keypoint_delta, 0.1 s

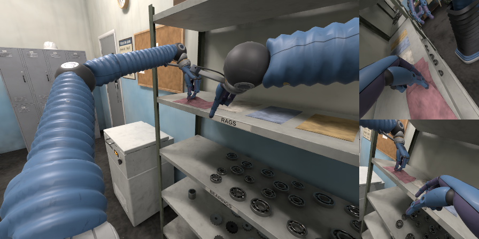R 119 140 512, -19 85 49, 44 -37 81, 25, tips 16 13 144, 15 69 142, 6 35 80, -9 32 70. L 53 155 797, -3 100 3, -76 -4 65, 0, tips 16 -33 144, 16 -49 140, 7 -37 74, -9 -35 58. Camera 1553, 0 33 94, 100 0 0

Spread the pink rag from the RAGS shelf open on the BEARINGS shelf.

R500500500502499504498502496t499502500i500500500m500499500r500500500 L500499501t501470495i503523488m500500496r500498499
